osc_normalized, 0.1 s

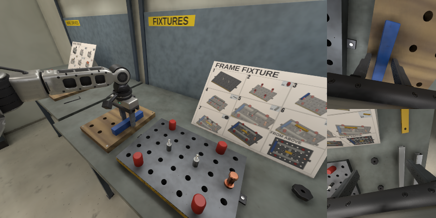R 432 -340 216, 0 0 -100, -20 -98 0, 110. L 473 311 46, 0 0 -100, 29 96 0, 47. Base. Head 19 34. Camera 124 29 397, 78 27 -56, 32 -95 0

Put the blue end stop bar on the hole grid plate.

[0.000, 0.000, 0.000, 0.000, 0.000, 0.000, -1.00, -0.001, 0.000, -0.003, 0.005, -0.011, -0.001, 0.80, 0.000, 0.000, 0.000, 0.000, 0.000]
